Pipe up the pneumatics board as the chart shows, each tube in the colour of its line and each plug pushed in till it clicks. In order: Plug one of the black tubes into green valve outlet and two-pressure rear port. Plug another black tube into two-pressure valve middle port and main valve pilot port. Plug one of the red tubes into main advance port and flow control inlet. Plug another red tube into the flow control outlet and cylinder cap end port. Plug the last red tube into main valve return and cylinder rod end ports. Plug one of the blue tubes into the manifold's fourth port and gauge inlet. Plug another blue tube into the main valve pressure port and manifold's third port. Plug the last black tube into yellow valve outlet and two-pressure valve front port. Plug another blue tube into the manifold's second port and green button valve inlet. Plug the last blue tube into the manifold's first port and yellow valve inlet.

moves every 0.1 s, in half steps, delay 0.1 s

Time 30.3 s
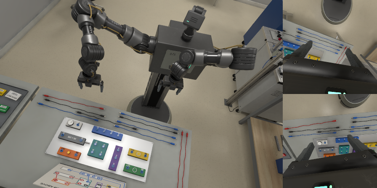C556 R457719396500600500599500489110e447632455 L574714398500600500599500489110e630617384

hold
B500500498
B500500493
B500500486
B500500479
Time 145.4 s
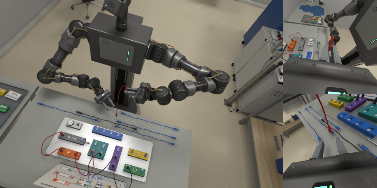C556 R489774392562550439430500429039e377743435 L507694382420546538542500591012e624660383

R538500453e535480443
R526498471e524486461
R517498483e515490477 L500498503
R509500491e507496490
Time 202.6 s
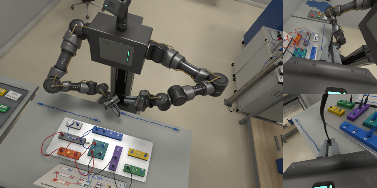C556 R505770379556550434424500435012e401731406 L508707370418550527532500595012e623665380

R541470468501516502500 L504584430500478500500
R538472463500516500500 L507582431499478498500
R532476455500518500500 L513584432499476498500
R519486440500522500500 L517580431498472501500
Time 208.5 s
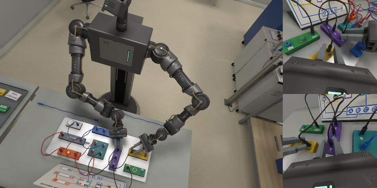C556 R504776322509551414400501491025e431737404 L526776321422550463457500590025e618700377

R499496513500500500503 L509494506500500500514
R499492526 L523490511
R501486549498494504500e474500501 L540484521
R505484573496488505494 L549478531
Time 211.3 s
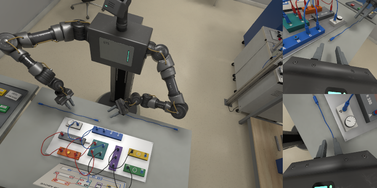C556 R418774393529594480454495411022e349678431 L484775383421550466460500592039e597730377

R407510518518492539500e512482482
R407510518518492539500e513492481
R410510518517492537500e513494481
R407508518517492537500e515504480
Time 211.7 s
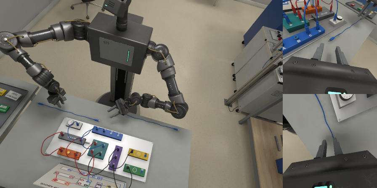C556 R397776397501600494461495408022e352674428 L484775383421551466460500592039e597730377

R407506518515490538500e513504481
R407506518516490540500
R407506518518492539500e522496469
R408504516517492537500e526494467
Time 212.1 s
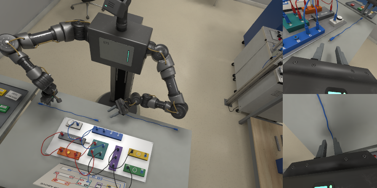C556 R381778401479598503468496405022e354675425 L484775383421551466460500592039e597730377

R413504516516492536500e527496466
R424502515513492532500e522502472 L500500500
R442500512510494525500
R461498508507496517500
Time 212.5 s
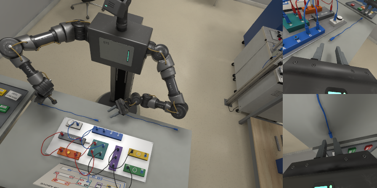C556 R364779404457590511474500403022e358674419 L484775383421551466460500592039e597730377

R480498502
R494500502501500504500
hold
R500500500
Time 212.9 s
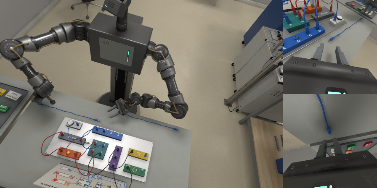C556 R360778405452587513475500403022e359675418 L484775383421551466460500592039e597730377

hold
R502506499
R503514498
R505526497
R507536495
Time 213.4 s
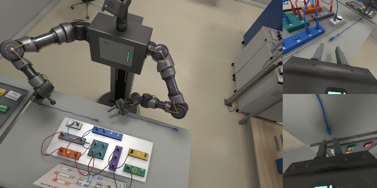C556 R361780404452587513475500403022e360676417 L484775383421551466460500592039e597730377

R505540497
R502534496
R502524499
R500516500
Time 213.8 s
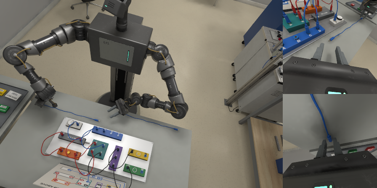C556 R362788403452587513475500403022e362683415 L484775383421551466460500592039e597730377

R501510502
R500504500
hold
hold
R500500500500500500479
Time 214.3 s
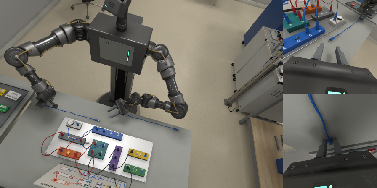C556 R362790404452587513475500403022e362684415 L484775383421551466460500592039e597730377

hold
hold
hold
hold
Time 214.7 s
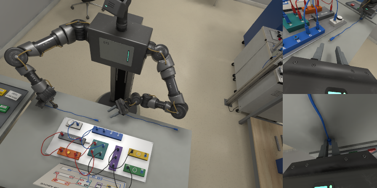C556 R362790404452587513475500403012e362684415 L484775383421551466460500592039e597730377

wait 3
R500490500
R504478499499500498500
R518460494497500492500
R536448492496500483500
R557436486494500475500
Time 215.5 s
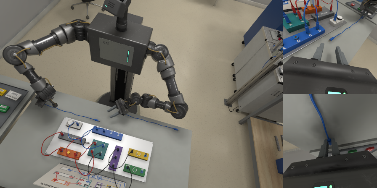C556 R364784403455588511475499403012e360678417 L484775383421551466460500592039e597730377

R573430482492502469500
R585428478490502463500e480440534
R590428478489500461500
R590428478489500461500
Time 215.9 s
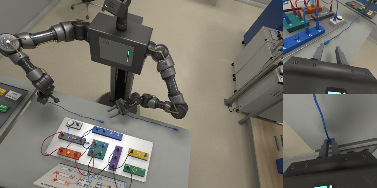C556 R377771399473596506474499403012e356669422 L484775383421550466460500592039e597730377

R590430478489502461500
R590434478491502460500
R591438476491500460500
R593442475489500461500
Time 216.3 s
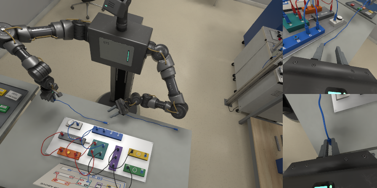C556 R398755394503600498473499404012e352661431 L484775383421551466460500592039e597730377

R593446475489502461500e491492519
R593448475489502461500
R594448477491500460500
R594448477490500458500
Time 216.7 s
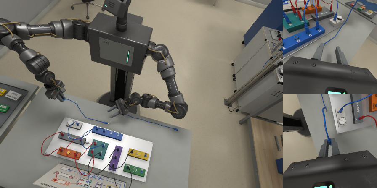C556 R414745390526596491472499404012e351660433 L484775383421551466460500592039e597730377

R591448476488500459500
R592446478488502459500e497514502
R592446478489502461500
R592446478489500461500
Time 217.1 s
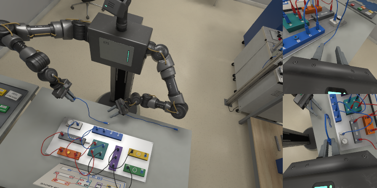C556 R436733385554583483472499404012e350663433 L484775383421551466460500592039e597730377

R591446476489500461500
R582440478489502461500
R570436482490502463500
R556430485491500467500
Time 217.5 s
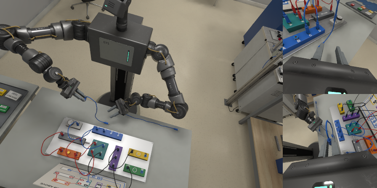C556 R451723381571567478472499404012e350667431 L484775383421551466460500592039e597730377

R541430488493500476500e500500497
R526432491496500483500e498486501
R515440497497500490500e501478504
R507448500
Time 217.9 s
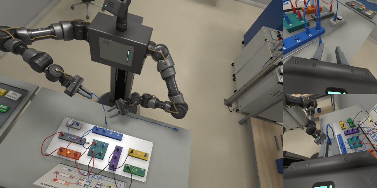C556 R460709378582552475471500404012e351668430 L484775383421551466460500592039e597730377

R501452502
R498454501
R500458500
R502468499
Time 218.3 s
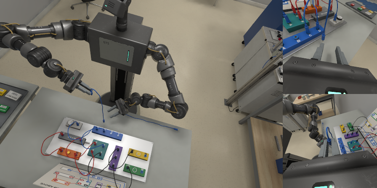C556 R461698379583550475471500404012e351662432 L484775383421551466460500592039e597730377

R502478499
hold
R500496500499500498500
hold
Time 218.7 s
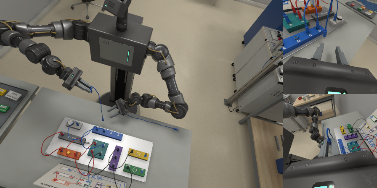C556 R461694378583550475471500404012e351660432 L484775383421551466460500592039e597730377

hold
hold
hold
hold
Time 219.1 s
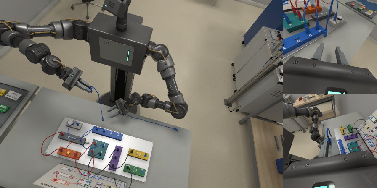C556 R461693378583549475471500404012e351660432 L484775383421551466460500592039e597730377

hold
hold
hold
hold
hold
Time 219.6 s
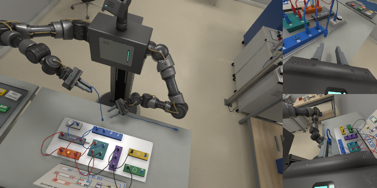C556 R461693378583550475471500404012e351660432 L484775383421551466460500592039e597730377

hold
hold
L495498489
L488496477
L476496463
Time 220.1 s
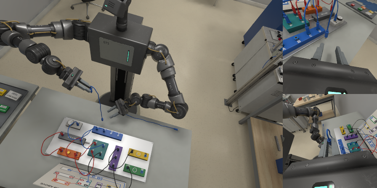C556 R461693378583550475471500404012e351660432 L483774381421550466460500592039e596728375

L467496457
R498500501 L463496462
L465496476
L473498487
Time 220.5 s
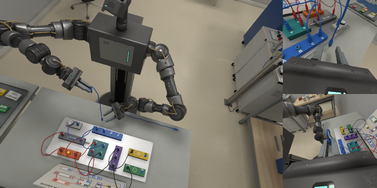C556 R461694378583550475471500404012e351660432 L476774373421550466460500592039e589724369

L481498494
L489498495e488496494
Le493498497
hold
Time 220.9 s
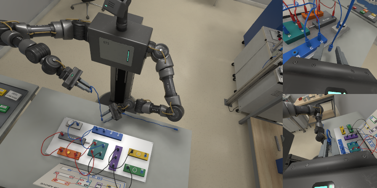C556 R461693378583550475471500404012e351660432 L473773372421550466460500592039e587723368

hold
L501500502
hold
L501502502
hold
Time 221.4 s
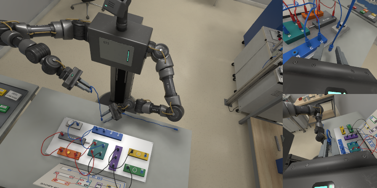C556 R461693378583550475471500404012e351660432 L473774372421551466460500592039e587723368

hold
hold
L498500501
L495502503
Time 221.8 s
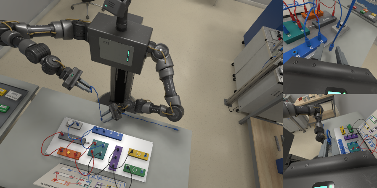C556 R461693378583550475471500404012e351660432 L473774373421551466460500592039e587724368

L492502503500500503500
L492502503e492504499
hold
hold
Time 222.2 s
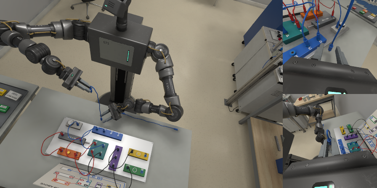C556 R461693378583550475471500404012e351660432 L472774373420549466460500592039e585725368

hold
L500500500
hold
L499500498
hold
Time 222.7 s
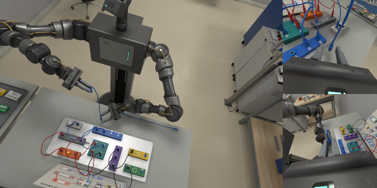C556 R461693378583550475471500404012e351660432 L472774373420550466460500592039e585725368

hold
hold
L500500500500500500461
hold
hold
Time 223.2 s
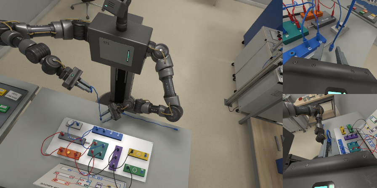C556 R461693378583550475471500404012e351660432 L472774373420550466460500592034e585725368

hold
hold
hold
hold
hold
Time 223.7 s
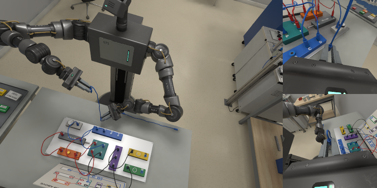C556 R461693378583550475471500404012e351660432 L472774373420550466460500592011e585725368

R506508498500504500500 L511496492
R512518496500508500500 L526494484500498500500
R521536492500514500500 L548492468500496500500
R531548488500518500500 L565490453500496500500
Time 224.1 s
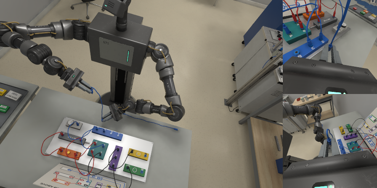C556 R463696378582549472468500405012e352661431 L475774371421550465460500591011e587723368

R538560488500522500500e526520457 L580488440502496499500
R540564486500524500500 L587488435502496499500
R540568486500526500500 L591486435500494500500e578438520
R538566488500526500500 L591486438500494500500
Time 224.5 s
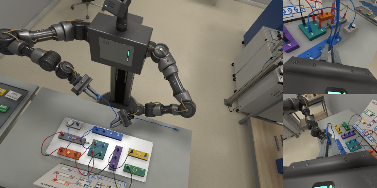C556 R471710375576550458451500413012e358668420 L494771357422550462456500590011e606710371

R537566486500526500500 L589484436
R538568488500526500500 L589484436500496500500
R540568486500526500500 L589486436500494500500
R538566488501526502500 L589486436502494499500e548456532
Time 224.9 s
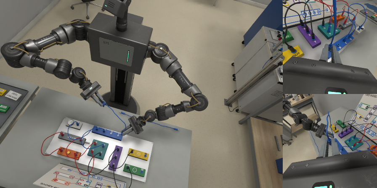C556 R478723372568550446438501422012e366675411 L511768345423550460453500588011e617702376

R537568486501526502500 L591484435502494499500e543458533
R538566485498526501500 L589484436500494500500e538466532
R538566488498526501500 L589486439499494498500
R538566488500526500500 L589484436499494498500
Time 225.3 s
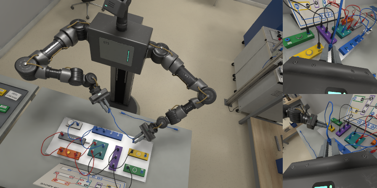C556 R486737369557550435424500434012e379688400 L529765332425550457450499586011e626694384

R534564486500526500500e570568477 L583486433
R528562480500526500500 L569490428500494500500
R517558468500526500500 L543498420500494500500
R504554458500528500500 L518504411502494499500
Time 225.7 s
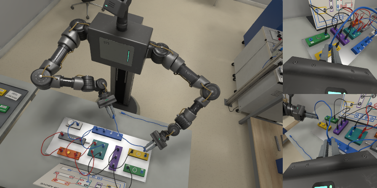C556 R493750365544550425414500450012e394702395 L545763318427550454446499584011e631690388

R492548447500528500500 L495510403502494499500
R486546443500528500500 L482512402500494500500
R485546452500522500500 L479516419499494498500
R490544465500516500500 L481516440499494498500e451514459
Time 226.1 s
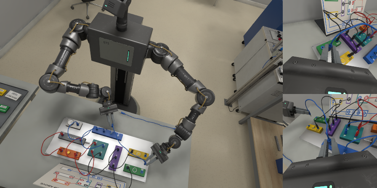C556 R491762353527551418405500469012e403709394 L544765296429551452443499582011e619694376

R493538480500510500500 L490520465
R497536492 L494520485
R499528498 L498518497
R499518498 L499510498
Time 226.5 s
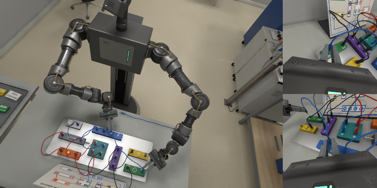C556 R491769350523551417404500473012e408707392 L542769291430551450442499581011e614696373

R500510500
hold
hold
hold
hold
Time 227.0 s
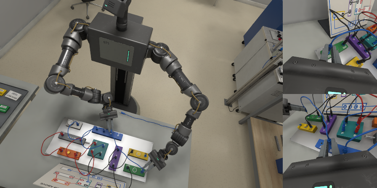C556 R491770350523551417404500473012e409707392 L542770291430551450442499581011e614697373

R500506500 L501504502500500503500
R500512500501500502500 L501510502498500504500
R500514500502500503500e496522508 L500514500
R499514498e496522508 L499514498498500501500
R497514500e501508502 L498514501
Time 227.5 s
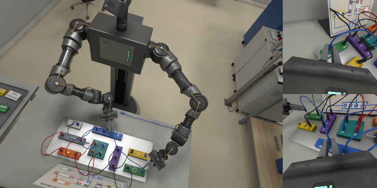C556 R491773350522552418404499473012e409710393 L542772291429549450442499582011e613699373

R498512501e508496497 L498512501
R501512502e508498497 L500510500
R500510500e506500498 L501510502
R498508501e503504500 L501510502500500500500
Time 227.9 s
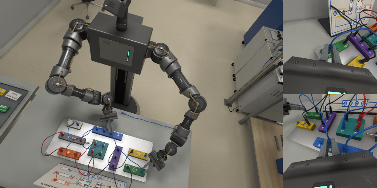C556 R490775350522552417404499474012e410709392 L542774291429549450442499581011e612701373

Re497504502
R500504500503500500500e497504502
hold
hold
